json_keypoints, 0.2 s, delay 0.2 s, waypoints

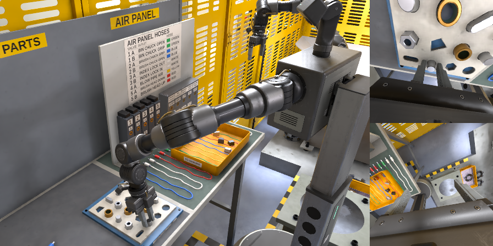R 565 -386 366, 0 0 -100, 0 -100 0, 110. L 272 687 41, -26 -5 -96, 18 -98 0, 27. Base. Camera -390 1188 936, 60 -62 -50, -71 -70 2
{"right": {"points": [564.6, -385.9, 486.3, 564.6, -321.0, 366.3, 564.5, -451.0, 366.3]}, "left": {"points": [303.2, 692.9, 157.0, 276.0, 663.7, 41.4, 267.4, 709.5, 41.3]}, "base": [0.0, 0.0, 0.000]}

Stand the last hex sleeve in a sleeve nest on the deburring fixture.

{"right": {"points": [564.3, -386.1, 486.5, 564.3, -321.1, 366.4, 564.3, -451.1, 366.5]}, "left": {"points": [305.3, 673.2, 202.7, 279.4, 644.3, 86.8, 270.8, 690.2, 86.7]}, "base": [-0.1, 0.1, 0.000]}
